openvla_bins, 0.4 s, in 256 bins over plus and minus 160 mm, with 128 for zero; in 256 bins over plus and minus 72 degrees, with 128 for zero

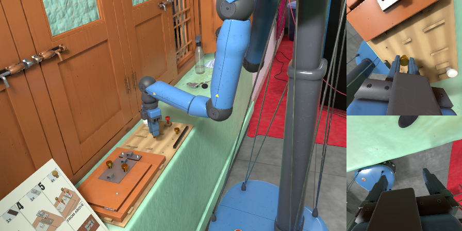R 292 -260 1834, 9 88 47, 47 -45 76, 94. L -84 70 1380, 9 88 47, -50 -37 78, 23. Base. Camera 791, -9 -88 -47

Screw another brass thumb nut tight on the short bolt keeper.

128 128 128 128 128 128 255 75 145 97 121 63 93 0 128 128 128
